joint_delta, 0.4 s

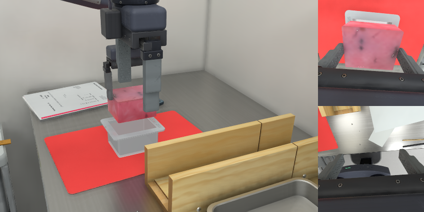R joints -16 18 15 78 -22 95 31, 428 -124 1196, 0 0 -100, 0 -100 0, 110. L joints 3 32 12 78 -27 75 -72, 531 229 1044, 0 0 -100, -100 -5 0, 105. Torso joints 530. Camera 273 -590 1385, 35 85 -41, 93 -37 1

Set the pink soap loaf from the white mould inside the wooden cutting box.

R500500500501500499500500 L442527509438500553543490
